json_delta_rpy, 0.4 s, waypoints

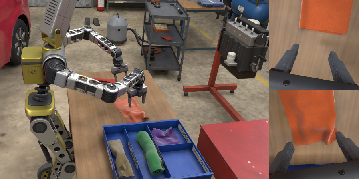R 531 -121 109, 6 5 -100, 96 26 7, 84. L 492 154 115, 20 -21 -96, -98 -3 -20, 60. Base. Camera 67 -1705 1130, 24 84 -49, 97 -23 7

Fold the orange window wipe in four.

{"right": {"position": {"x": -4.6, "y": 16.2, "z": -6.0}, "rotation": {"roll": -2.2, "pitch": 0.9, "yaw": 28.0}}, "left": {"position": {"x": -0.2, "y": 0.0, "z": 0.0}}, "base": {"forward": -0.2, "left": 0.0, "turn_left": 0.0}}
